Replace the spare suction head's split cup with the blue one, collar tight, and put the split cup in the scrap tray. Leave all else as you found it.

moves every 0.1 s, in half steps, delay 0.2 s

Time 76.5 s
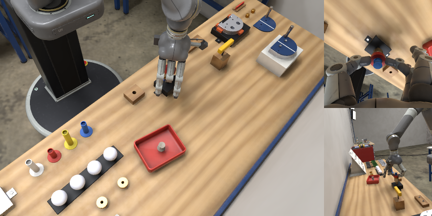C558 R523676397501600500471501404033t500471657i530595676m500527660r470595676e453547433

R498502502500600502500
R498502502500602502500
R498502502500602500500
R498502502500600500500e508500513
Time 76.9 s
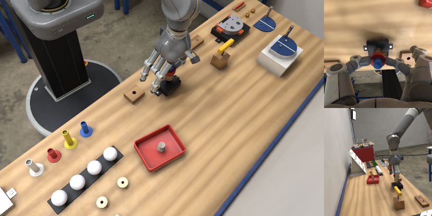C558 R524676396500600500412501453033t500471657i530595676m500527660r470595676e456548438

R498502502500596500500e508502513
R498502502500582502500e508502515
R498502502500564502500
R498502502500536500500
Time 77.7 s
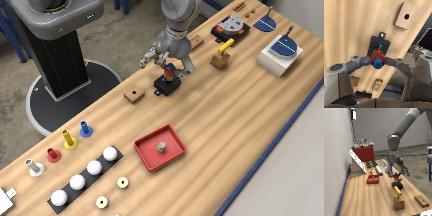C558 R523676396501600500412501548033t500471657i530595676m500527660r470595676e458548442

hold
hold
R500500500500494500500t500512495m500480491
R500502500500488502500t500505498m500491497
R500502500500470502500t500499500m500500501
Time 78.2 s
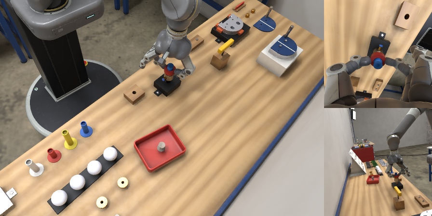C558 R523676396501600500412501548033t500471657i530595676m500527660r470595676e458548442

R498502500500448500500t500498500m500501500
R498502500500422500500t500497500m500502500
R500502500500404500500t500496500m500503499
R500502500500396500500t500494501i500512494m500507500r500512494
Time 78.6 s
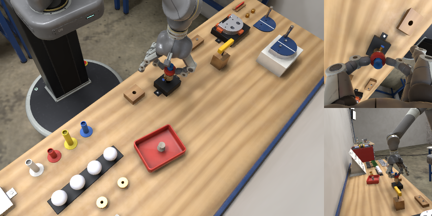C558 R523676396500600500402500519037t500468657i530595676m500529660r470595676e457548440

R500500498500396500500t500494502i500517491m500507500r500517491
R500500498500396500500t500497501i500517490m500504501r500517490
R500500500500396500500i500515490m500501500r500515490
R500500500500396500500t500501500i500513491r500513491
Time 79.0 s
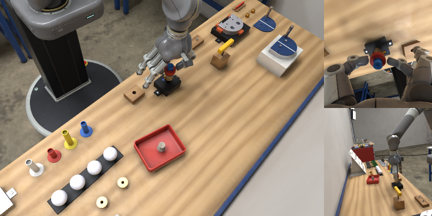C558 R523676396500600500418500443049t500463659i530608669m500535660r470608669e455548435

R500500500500396500500i500510492m500499500r500510492
R500500500502398500500
R500500500502398500500r500503497
R500500500500396500500i500502499
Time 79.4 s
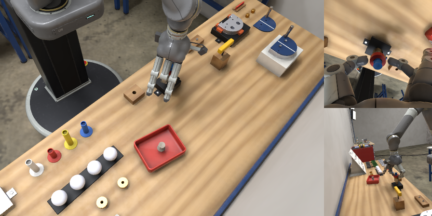C558 R523676397500600500486500401049t500463659i530622659m500536660r470622659e452547431

R500502500500396500500
R500500500500398500500
R500500500500398500500
R500500500500398500500
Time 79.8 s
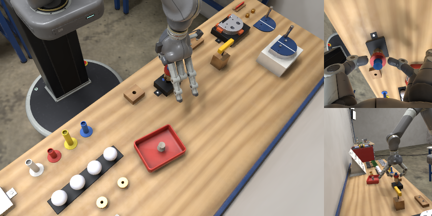C558 R523677397500600500562500421049t500463659i530625657m500535660r470624657e450548427

R500500500500396500500
R500500498500396500500
R498500500500398500500
R500500500500398500500
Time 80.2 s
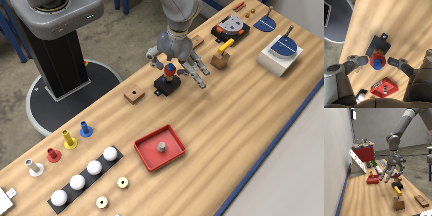C558 R523676396500600500600500491049t500463659i530625657m500535660r470624657e448548423

R500500500500396502500e488508471
R500500500500396502500
R500500500500398500500
R500500502500398500500
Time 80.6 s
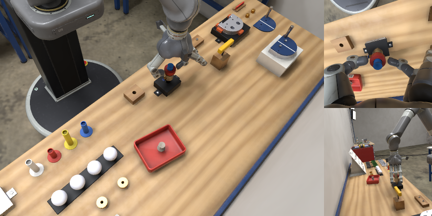C558 R523676396499600500575500566049t500463659i530625657m500535660r470624657e446550417

R498502500500398500500
R500502498500398500500
R500500500500400500500
R500500500500414500500
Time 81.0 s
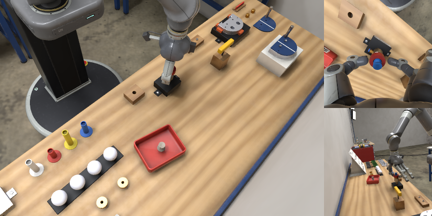C558 R523677396500600500504500600049t500463659i530625657m500535660r470624657e443551412

R500500500500436500500
R500500500500464500500
hold
hold
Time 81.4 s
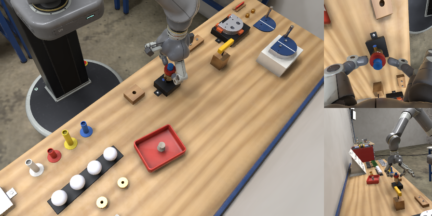C558 R523677396500600499448500585049t500463659i530625657m500535660r470624657e441553408

R500500500500504500500t500504499m500495500
R500500500500506500500
R500500500500516500500t500504499
R500500500500530500500m500495500
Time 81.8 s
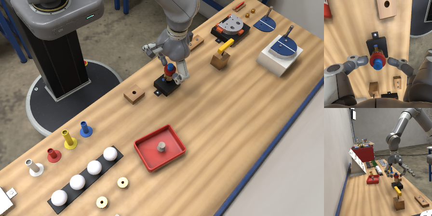C558 R523677396500600499448500585045t500465658i530625657m500533660r470624657e442553408

R500498500500550500500t500506500m500495500
R500500500500568500500t500501500m500499500
R500500500500584500500t500506498i500497503m500491496r500497503
R498500500500596500500t500510495i500493506m500483491r500494505
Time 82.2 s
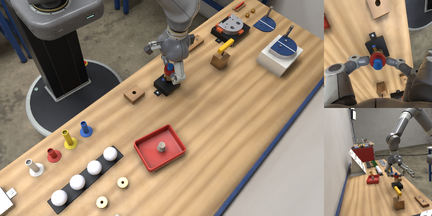C558 R523677396500600500476500597037t500468658i530625657m500529661r470624657e443552411

R500498500500600500500t500514493i500493506m500478488r500493506
R500498500500600500500t500513494i500492506m500479489r500492506
R500498500500600500500t500514495i500492506m500478490r500492506
R500496500500600500500t500514495i500492506r500492506
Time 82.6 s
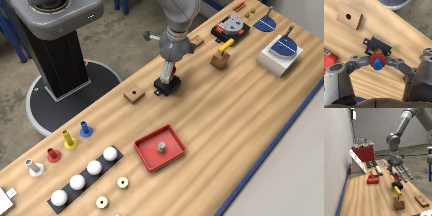C558 R523677396499600500548500588033t500470657i530618662m500527659r470619662e446550416

R500498500500600500500i500492505r500492505
R500498500500600498500t500514494i500492505r500492505
R500498500500600498500i500493504r500492505
R500498500500600500500i500493504r500492505
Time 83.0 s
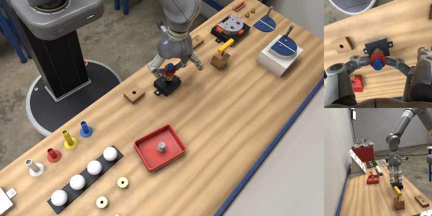C558 R523677396500600500596500528033t500470657i530608670m500527660r470609669e448549421

R500498500500600500500i500494503r500492504
R500498500500600500500
R500498500500600500500i500496502r500496502
R500498500500600500500i500496502r500497501
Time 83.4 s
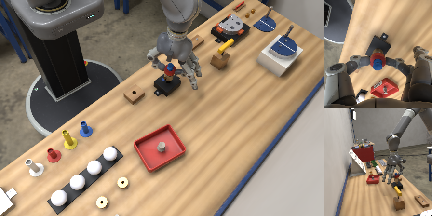C558 R523677396500600500588500452033t500470657i530600674m500527660r470599674e450548426

R500498500500600500500
R500498500500600500500
R500498500500600500500
R500498500500600500500
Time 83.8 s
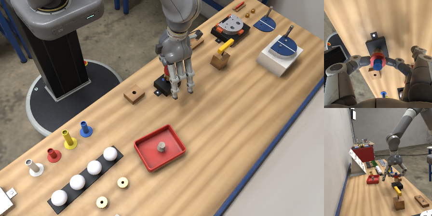C558 R523677397500600500528500404033t500470657i530596676m500527660r470595676e452548430

R500498500500600500500
R500498500500600500500
R500498500500600500500
R500498500500600500500e508500513
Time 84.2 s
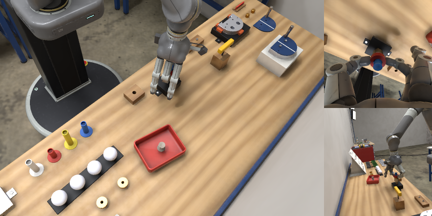C558 R523677396501600500453501412033t500470657i530596676m500527660r470595676e454548434

R500498500500600500500e508500513
R500498500500602500500e508500517
R500498500500600500500
R498498500500596500500
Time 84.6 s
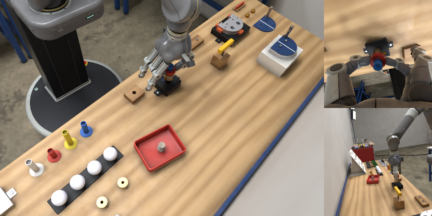C558 R524677396501600500404501472033t500470658i530596676m500527660r470595676e456548438

R500498500500582500500
R500498500500564502500
R500498500500536500500
hold
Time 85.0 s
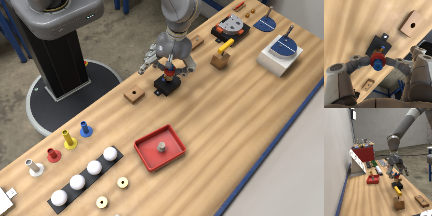C558 R523677396500600500408500539033t500470658i530596676m500527660r470595676e459548442

hold
hold
hold
hold
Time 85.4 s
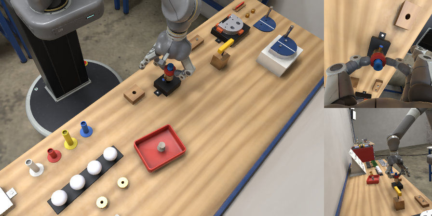C558 R523677396500600500412500548033t500470658i530596676m500527660r470595676e459548442

R498496500
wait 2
R498498500500496500500t500511495i500499500m500483492
R498498500500490500500t500504499m500494498
R498496500500472500500t500499500i500501500m500501500
R498498500500448500500t500498500i500501500m500502500
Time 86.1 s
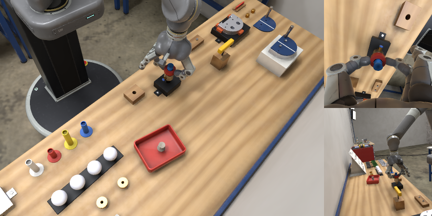C558 R523677396500600500411500545033t500470658i530595676m500527660r470595676e458548442

R498498500500424500500t500497500m500503500
R500498500500404500500t500496500m500503500
R500500500500398500500t500494501i500514492m500506500r500514493
R500500500500396500500i500517490m500504500r500517491
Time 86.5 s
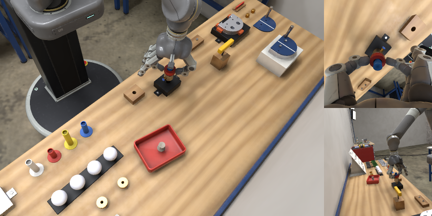C558 R523677396500600500400500500040t500467658i530596676m500530660r470595676e457548439

R500500500500396500500t500498500i500516490r500517490
R500500500500396500500i500515489r500516489
R500500500500396500500i500512491r500513490
R500498500502396500500i500509493r500509493
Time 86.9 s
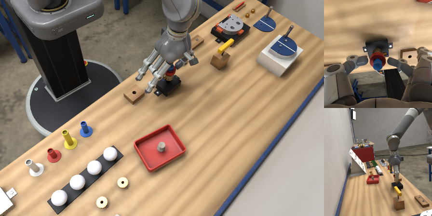C558 R523677396500600500431500427048t500463659i530613666m500535660r470613666e455548435

R500498500502398500500
R500500500500398500500r500504496
R500502500500396500500r500503497
R500500500500396500500i500500499
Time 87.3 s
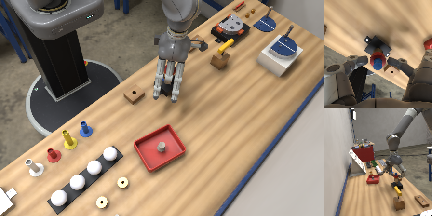C558 R523677397500600500506500400048t500463658i530624658m500535660r470623659e452548430

R500500498500398500500r500504497
R500500500500398500500i500502498
R500500500500398500500r500502498
R500500500500398500500
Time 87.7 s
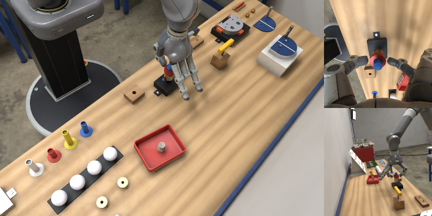C558 R523677396500600500576500435048t500463658i530621661m500535660r470624658e450548426

R500500500500396500500
R500500500500396502500e488506471
R500500500500398502500
R498500498500398500500
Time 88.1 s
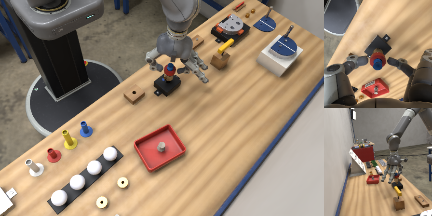C558 R523677396500600500599500511048t500463658i530623659m500535660r470625657e448549421

R498498500500396500500
R500500500500396500500
R502500500500398500500
R500500500500398500500
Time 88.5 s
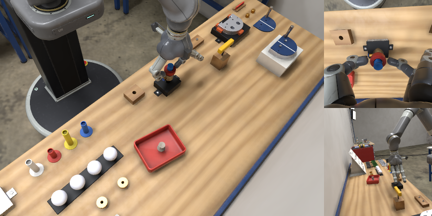C558 R523677396500600500560500580048t500463658i530623659m500535660r470625657e445550416

R498500500500398500500
R498500500500400502500
R500500498500414500500
R500500498500436500500
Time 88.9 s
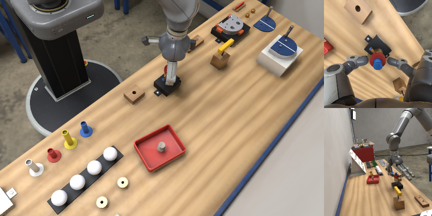C558 R523677396500600500485500599048t500463658i530623659m500535660r470625657e443552410

R500500500500466500500
R502500502500490500500
R500500502
hold
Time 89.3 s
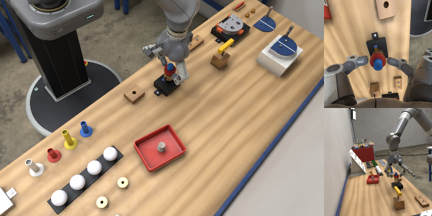C558 R523677396500600500446500584048t500463658i530623659m500535660r470625657e442553408

hold
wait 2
R500502500
hold
hold
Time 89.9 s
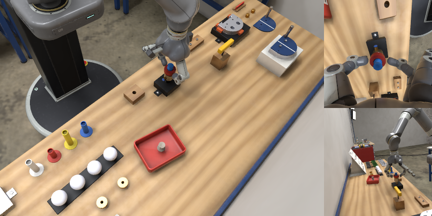C558 R523677396500600500447500585048t500463658i530623659m500535660r470625657e442553408

hold
R500498500500502500500t500505500i500502498m500495500
R500498500500506500500
R500500500500516500500t500504499
R500500500500528500500t500504499m500495499
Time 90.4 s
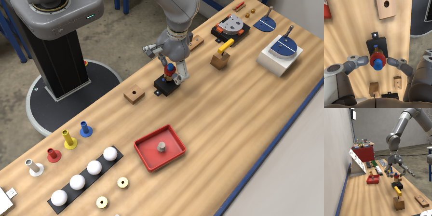C558 R523677396500600500449500586042t500466659i530622659m500531660r470625657e442553408

R500500500500548500500t500506500m500495500
R500500500500568500500t500503499i500502498m500496498r500499501
R500500500500586500500t500507497i500499500m500488495r500494505
R500500500500596500500t500512494i500496503m500479490r500493506
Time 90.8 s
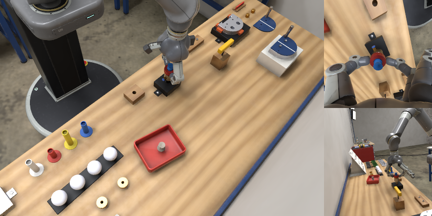C558 R523677396500600500483500598037t500468659i530622660m500529661r470625657e443552411

R500500500500600500500t500514494i500493505m500477489r500493506
R500498500500600500500t500515494i500494504m500477489r500492506
R500498500500600500500i500496502r500492506
R500498500500600500500r500492506
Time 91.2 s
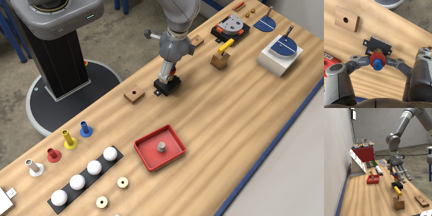C558 R523677396499600500556500583034t500469658i530610669m500527660r470617664e446550416

R500498500500600500500i500502499r500492505
R500498500500600500500r500492505
R500498500500600500500
R500500500500600500500r500494503
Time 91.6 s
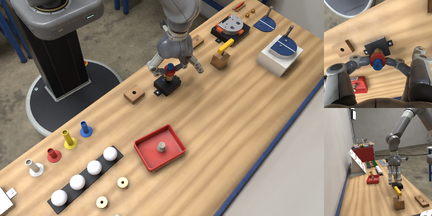C558 R523677396499600501598500519034t500470658i530606672m500528660r470606671e448549421

R500500500500600500500
R500498500500600500500r500495502
R500498500498600500500r500495502
R500500500498600500500r500495502
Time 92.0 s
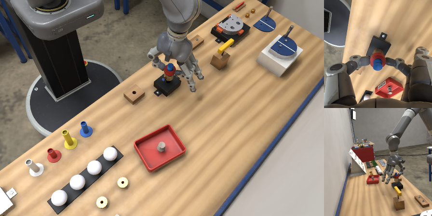C558 R523677396500600501583501444034t500470658i530608670m500527660r470600674e450548426

R500500500500600498500
R500498500500600498500
R500498500500600500500
R500500500500600500500
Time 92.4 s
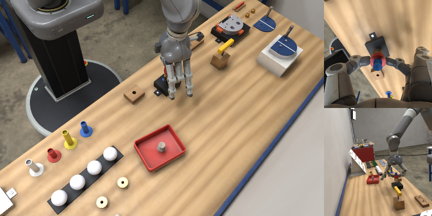C558 R523677397501600500519500402034t500470658i530608670m500528660r470595676e452548430

R500500500500600500500
R500498500500600500500
R500498500500600500500
R500498500500600500500e508500513
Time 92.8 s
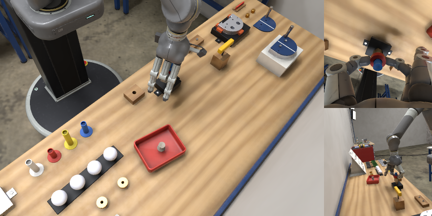C558 R523677396501600500444501417034t500470658i530608670m500528660r470595676e455548434

R500500500500600500500e508500513
R500500500500600500500e510502517
R500498500500600500500
R500498500500598502500
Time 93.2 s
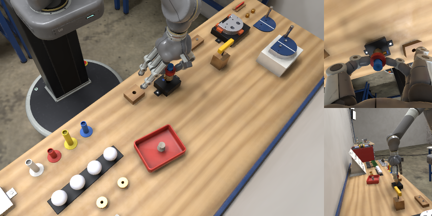C558 R524677396501600500402501481034t500470658i530608670m500528660r470595676e457548438

R500500500500582502500
R500500500500564500500
R498498500500534500500
R498498500500510500500
